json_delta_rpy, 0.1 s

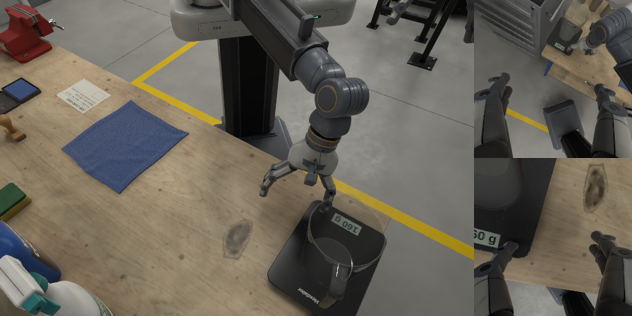R 717 -70 51, 16 -25 -96, -41 -90 16, 118, tips 0 -68 145, 12 66 147, -12 67 147. L 569 199 329, 45 -30 -84, -34 -93 15, 126, tips 0 75 145, 12 -74 147, -12 -74 147. Camera 1034 -235 615, -62 8 -78, 16 99 -3

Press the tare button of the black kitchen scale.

{"right": {"position": {"x": -7.9, "y": -2.4, "z": 15.9}, "rotation": {"roll": 0.7, "pitch": -0.7, "yaw": 1.1}, "grip": 0.97, "thumb": {"thumb_x": 0.0, "thumb_y": -3.6, "thumb_z": -0.3}, "index": {"index_x": 0.0, "index_y": 3.6, "index_z": 0.1}, "middle": {"middle_x": 0.0, "middle_y": 3.6, "middle_z": 0.1}}, "left": {"position": {"x": 0.0, "y": -0.1, "z": 0.0}}}
